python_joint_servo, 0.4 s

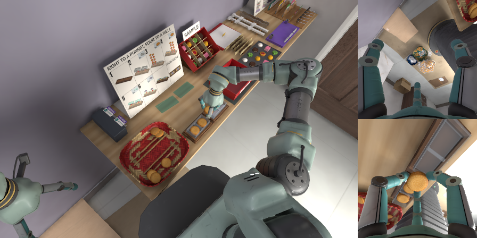R joints 107 68 -124 112 -116 82 7, 424 -394 71, 3 0 -100, -98 -21 -3, 41, tips 0 -29 146, 25 15 146, -24 13 146. L joints 120 62 -96 120 -111 125 -74, 378 303 294, 0 0 -100, 0 -100 0, 142, tips 0 82 147, 71 -41 147, -71 -41 147. Torso joints 304. Base. Camera 109 100 873, 38 -37 -85, -63 -77 5
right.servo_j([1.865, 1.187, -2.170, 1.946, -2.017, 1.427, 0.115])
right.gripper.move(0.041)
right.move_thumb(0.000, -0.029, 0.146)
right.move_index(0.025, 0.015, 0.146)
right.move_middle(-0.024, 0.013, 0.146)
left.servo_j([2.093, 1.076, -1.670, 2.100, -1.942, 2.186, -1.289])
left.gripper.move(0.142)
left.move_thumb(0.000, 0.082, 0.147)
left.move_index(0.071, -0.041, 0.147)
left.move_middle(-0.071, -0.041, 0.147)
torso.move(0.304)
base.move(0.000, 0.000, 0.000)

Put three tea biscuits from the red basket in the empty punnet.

right.servo_j([1.864, 1.244, -2.178, 1.885, -2.009, 1.427, 0.033])
right.gripper.move(0.026)
right.move_thumb(0.000, -0.024, 0.145)
right.move_index(0.018, 0.011, 0.144)
right.move_middle(-0.019, 0.010, 0.144)
